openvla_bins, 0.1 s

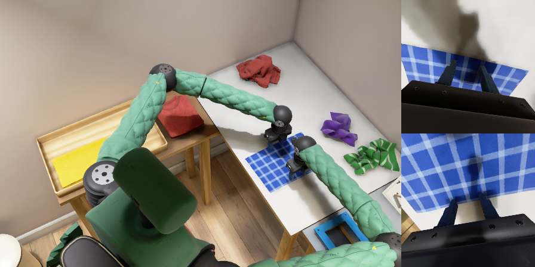R 412 171 1810, 4 57 82, 88 -40 24, 49. L 335 49 1897, 4 57 82, 89 -39 24, 49. Base. Camera 1620, -4 -57 -82

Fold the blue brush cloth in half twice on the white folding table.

128 129 130 128 128 128 114 128 129 130 128 128 128 114 128 128 128
